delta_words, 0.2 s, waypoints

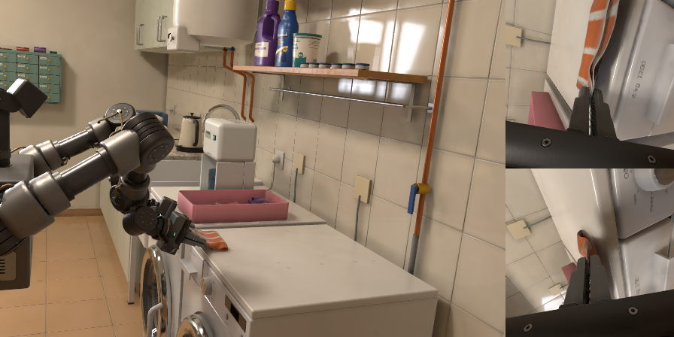R -114 493 1406, 77 39 50, -38 92 -13, 4. L -161 492 1534, 91 40 15, -38 92 -14, 4. Base. Camera 1375, 2 18 98, 100 -8 0

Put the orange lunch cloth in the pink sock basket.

R right 3 up 8 away 1 tipnear 1 tipleft 3 close 4 L right 3 up 9 tipnear 1 tipleft 3 close 1 B500500500
